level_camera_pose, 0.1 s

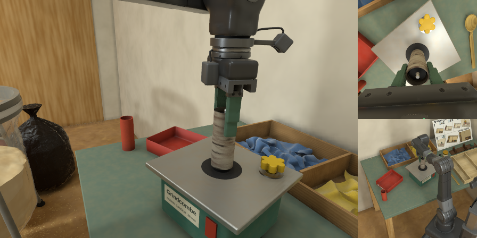R 86 159 398, 0 100 0, 19 0 -98, 42. Camera 377, 0 35 94, 100 -1 0
R522540350500600500519500402042

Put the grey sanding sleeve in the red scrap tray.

R522538350500600500519500402032
